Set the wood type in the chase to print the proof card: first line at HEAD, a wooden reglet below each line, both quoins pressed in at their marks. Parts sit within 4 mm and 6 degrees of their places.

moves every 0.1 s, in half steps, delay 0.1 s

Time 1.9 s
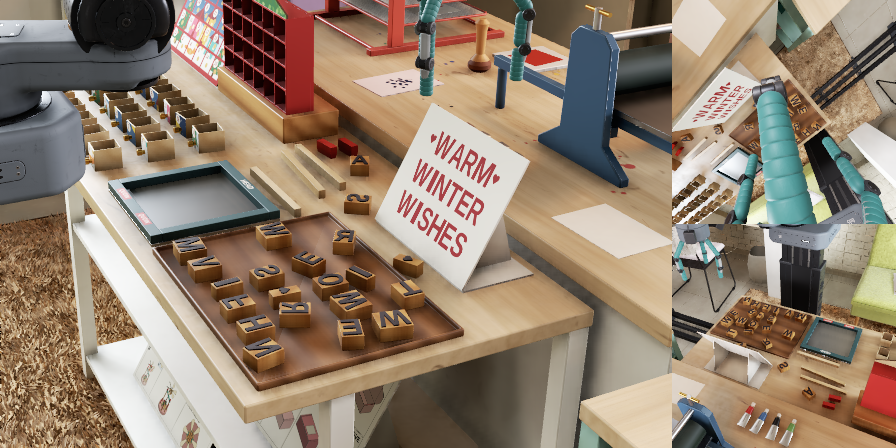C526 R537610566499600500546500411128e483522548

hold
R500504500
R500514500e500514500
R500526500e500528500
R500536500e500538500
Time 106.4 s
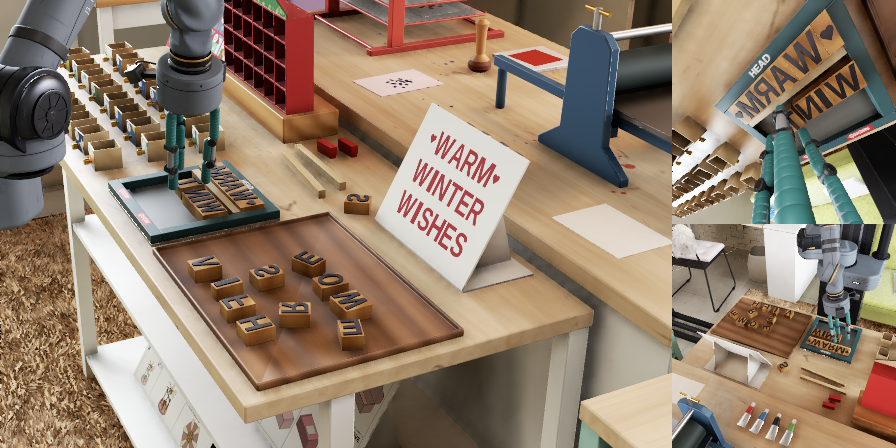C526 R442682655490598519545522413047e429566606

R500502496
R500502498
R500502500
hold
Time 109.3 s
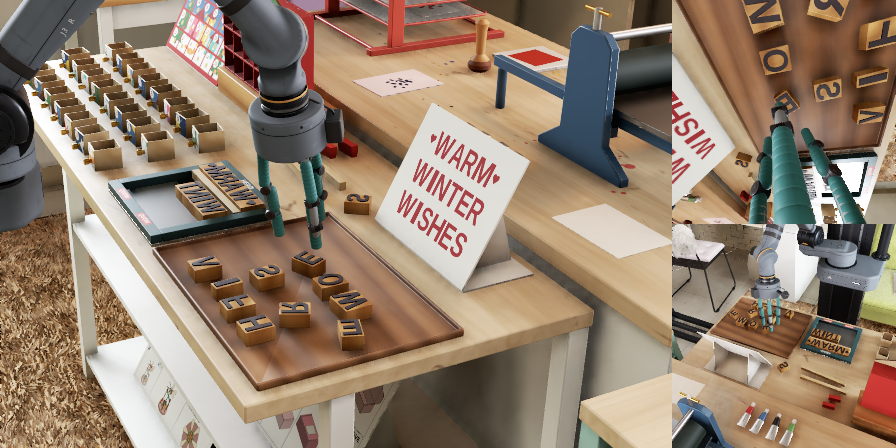C526 R492677596512598517442521421058e442565570

R509506493
hold
hold
R500502502500500500500
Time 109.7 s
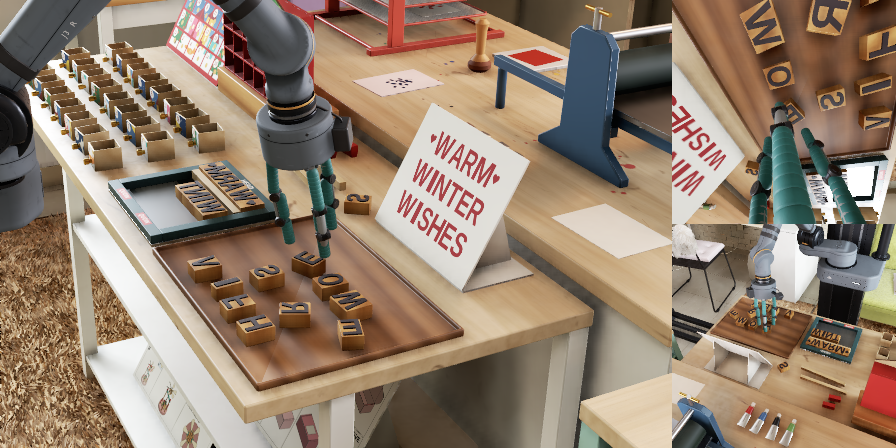C526 R494678595513598516439521423058e443565570

hold
R500500500
hold
hold
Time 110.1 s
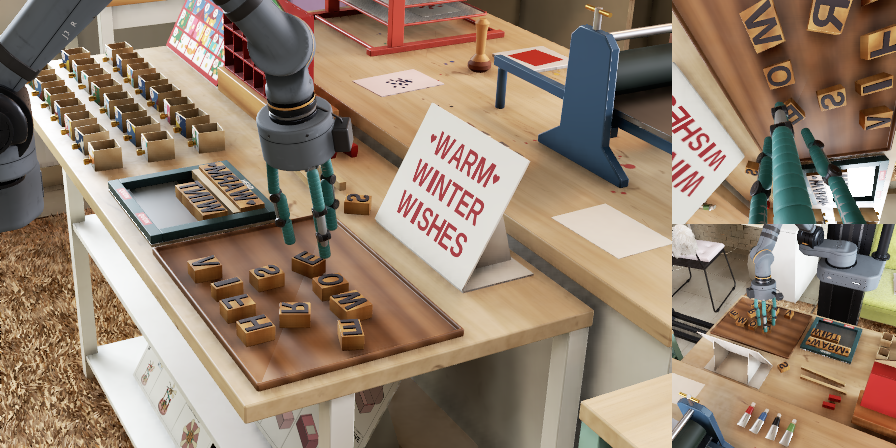C526 R494678595513598516439521423058e443565570

R500502500
R500506500
R500510500
R500514500
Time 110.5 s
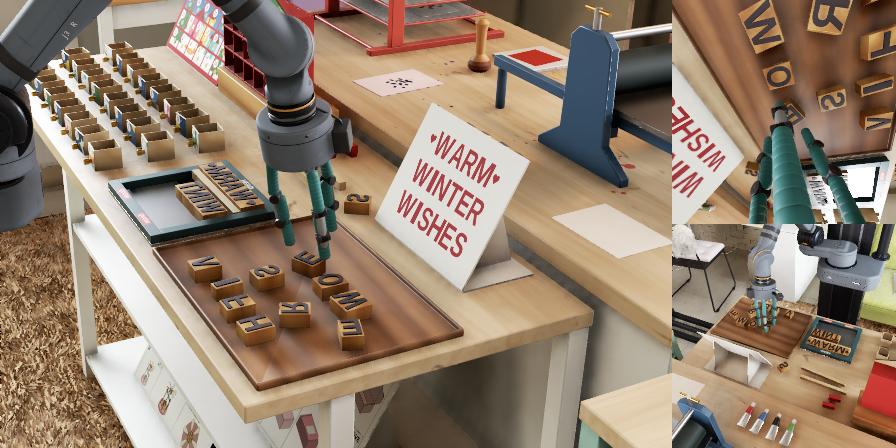C526 R494679595513598516439521424058e443566570

R500518500
R500518500
R500512500
R500506500500500500487
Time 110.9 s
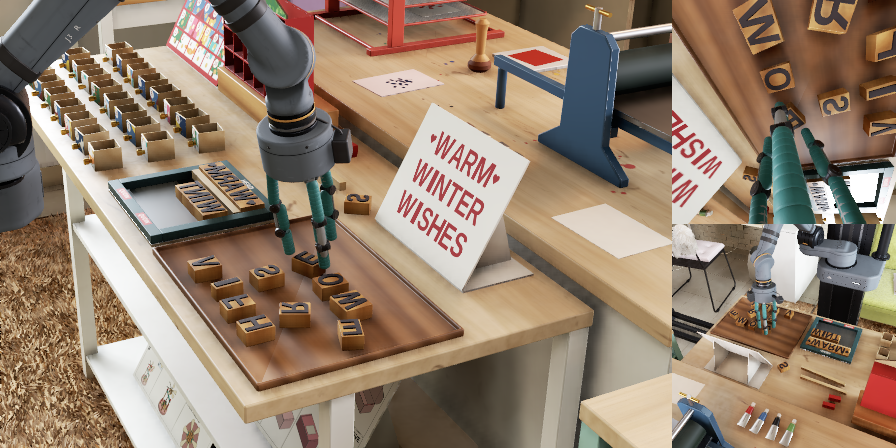C526 R494682595513598516439521423058e445568571

hold
hold
hold
hold
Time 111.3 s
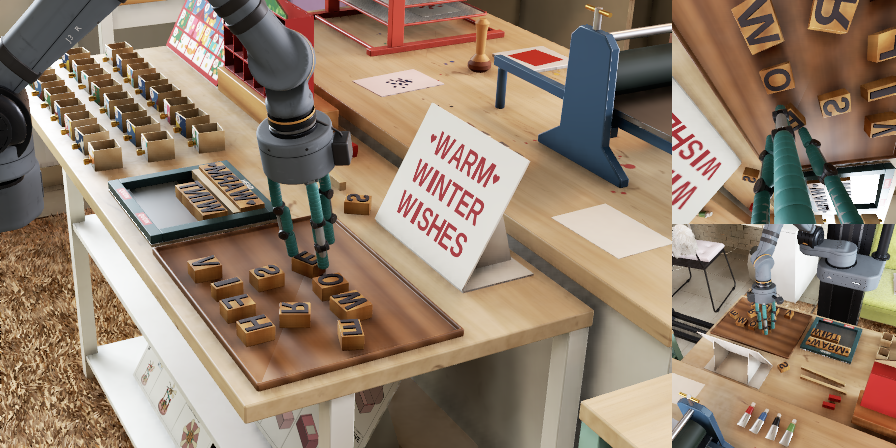C526 R494683595513598516439521423047e445568571

hold
R500500500500500500495
R500492500
R498480502
R493470505500496500500
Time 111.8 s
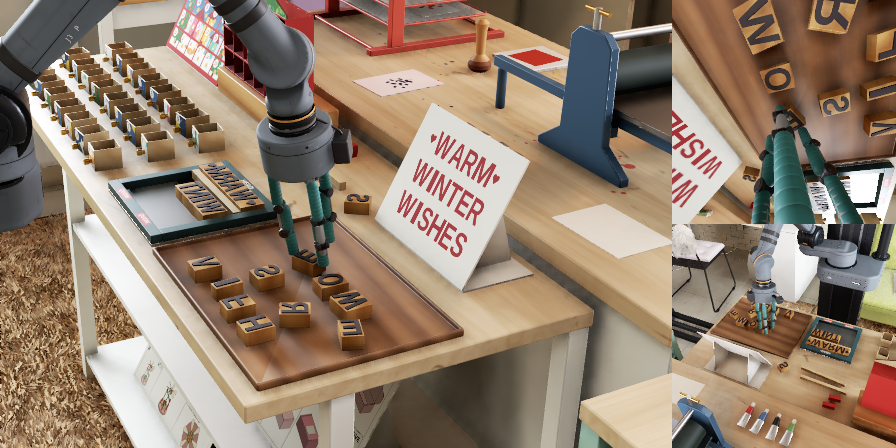C526 R494680595513598517439521423047e444567570

R489462515500492500505
R473464536500484500500
R453470558500472502500
R434482582500462502500
